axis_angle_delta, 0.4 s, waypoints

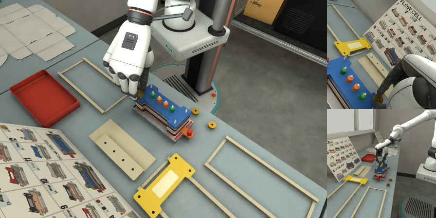R 483 391 102, 0 0 -100, 80 60 0, 8, tips 22 46 176, 23 88 178, 10 63 95, -14 58 85, -30 58 77. Base. Camera 632 753 561, -32 -48 -82, -85 53 2

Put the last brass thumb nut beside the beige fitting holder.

position: 0.0 0.0 0.4; rotation: 0.01 0.01 1.00 16.1; gripper: 0.0; thumb: 0.1 1.1 -0.3; index: 0.1 -1.1 -0.3; middle: 0.0 0.0 -0.5; ring: -0.1 0.1 -0.4; little: 0.0 0.1 -0.3
base: 0.0 0.0 0.0
